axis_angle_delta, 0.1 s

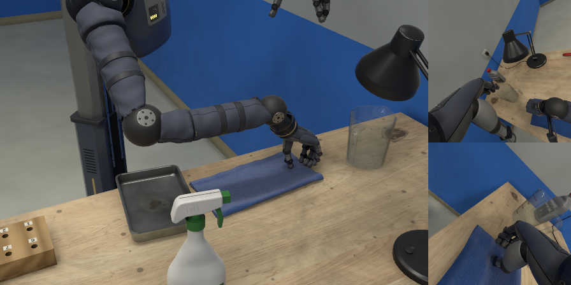R 566 -107 919, 2 2 -100, 65 76 3, 26, tips 14 26 124, 21 67 125, 4 67 125, -13 68 122, -28 70 109. L 529 -84 1312, 0 0 -100, -100 0 0, 96, tips 15 12 123, 21 -106 124, 4 -106 125, -13 -107 122, -28 -104 102. Camera 710 -1238 1640, -28 82 -51, 95 32 0

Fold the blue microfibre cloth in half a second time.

right position: 0.0 0.0 -0.4; rotation: -0.01 1.00 0.00 0.2; gripper: 2.4; thumb: 0.1 0.2 0.0; index: 0.0 -0.2 0.0; middle: 0.0 -0.2 0.0; ring: 0.0 -0.2 0.0; little: 0.0 -0.2 0.0
left position: 0.2 0.0 -0.1; rotation: 0.03 1.00 0.07 0.1
